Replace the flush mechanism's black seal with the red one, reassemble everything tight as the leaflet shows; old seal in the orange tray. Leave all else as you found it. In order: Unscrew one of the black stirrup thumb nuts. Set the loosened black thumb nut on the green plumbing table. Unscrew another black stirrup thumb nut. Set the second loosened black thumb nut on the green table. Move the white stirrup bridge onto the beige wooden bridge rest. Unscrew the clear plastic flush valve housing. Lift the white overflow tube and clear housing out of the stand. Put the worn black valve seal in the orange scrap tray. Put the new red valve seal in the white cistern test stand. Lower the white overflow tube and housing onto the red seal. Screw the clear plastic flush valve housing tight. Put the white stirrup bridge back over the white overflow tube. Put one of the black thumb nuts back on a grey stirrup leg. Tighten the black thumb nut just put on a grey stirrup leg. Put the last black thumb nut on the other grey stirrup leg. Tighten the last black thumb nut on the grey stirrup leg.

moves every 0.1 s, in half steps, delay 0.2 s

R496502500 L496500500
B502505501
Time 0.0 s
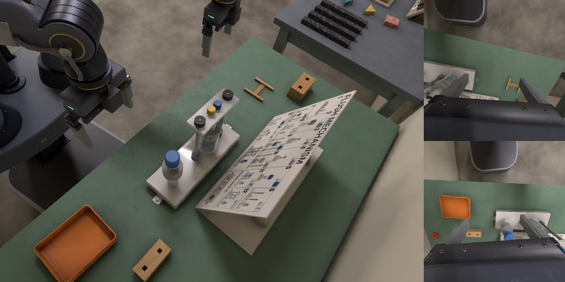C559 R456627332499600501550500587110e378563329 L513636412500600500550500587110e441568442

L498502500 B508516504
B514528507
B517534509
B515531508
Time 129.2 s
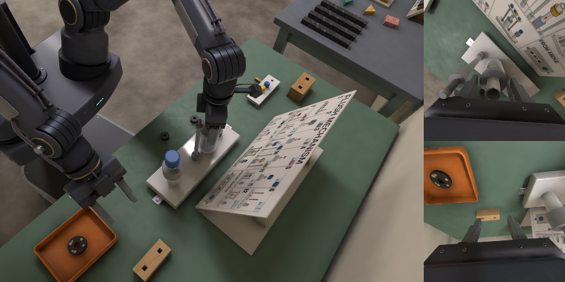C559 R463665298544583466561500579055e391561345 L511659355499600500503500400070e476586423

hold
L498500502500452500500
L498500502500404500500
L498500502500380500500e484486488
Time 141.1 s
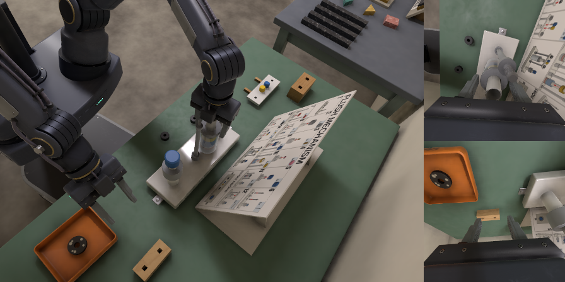C559 R463665298544583466561500579055e391561346 L511660355500600500593500462066e471583419

L498502502500466500500
hold
L498502502
hold
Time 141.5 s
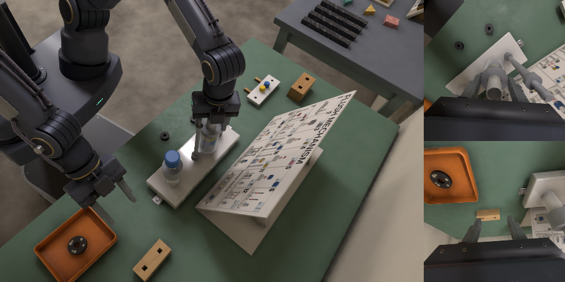C559 R463665298544583466561500579055e391561346 L511660355500600500599500516058e469581417

L498502502500500500493
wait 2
L498502502500536500500
L498504502500574500500
L498504502500590500500
L498504502500590500500
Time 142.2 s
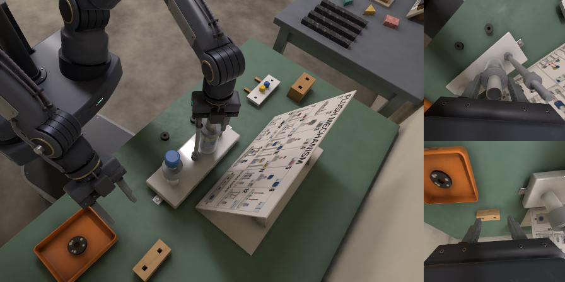C559 R463665298544583466561500579055e391561346 L511660355500600500600500507057e469581418

L498506502500574500500
L500506502500554500500
L500504502500548500500
L498504500500544498500
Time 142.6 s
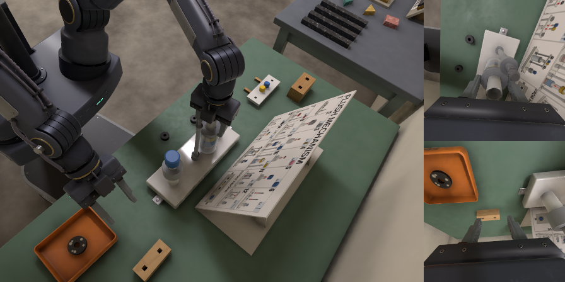C559 R463665298544583466561500579055e391561345 L511660355500600500587500450058e472583420

L498502500500528500500
L498502500500512500505
hold
L500502500500506500504
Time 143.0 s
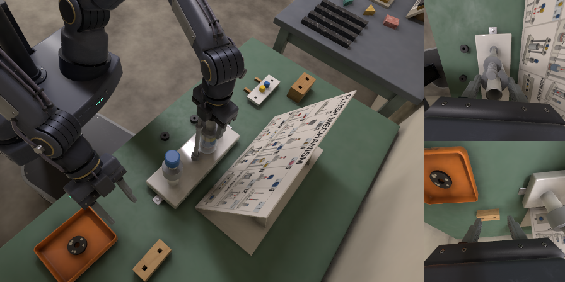C559 R463665298544583466561500579055e391561345 L511660355500600500571500430057e473584421

hold
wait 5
L500502500500504498514
L500502500500504498512
hold
